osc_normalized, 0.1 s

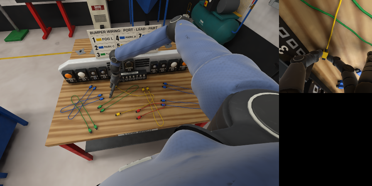R 868 -230 884, 21 5 -98, -59 81 -8, 68, tips 0 -20 179, 15 126 155, -15 15 179. Base. Head -30 53. Camera 123 -44 1750, 52 -31 -80, -51 -86 0

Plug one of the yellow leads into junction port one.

[-0.021, 0.011, -0.001, -0.001, -0.002, 0.081, 0.31, 0.000, 0.000, 0.000, 0.000, 0.000, 0.000, 0.000, 0.000, 0.000, 0.000, 0.000, 0.000, 0.000, 0.000]
